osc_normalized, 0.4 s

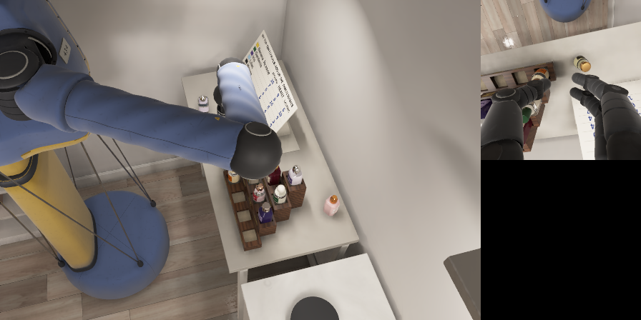R 578 -151 161, 0 0 -100, 25 97 0, 37, tips 0 -30 177, 15 29 178, -15 29 178. Base. Camera 383 -1058 1456, 14 54 -83, 97 -25 1

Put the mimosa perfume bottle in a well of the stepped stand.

[-0.030, 0.308, -0.112, -0.004, 0.003, -0.291, 0.52, 0.000, 0.000, 0.000, 0.000, 0.000, 0.000, 0.000, 0.000, 0.000, 0.000, 0.000, 0.000]
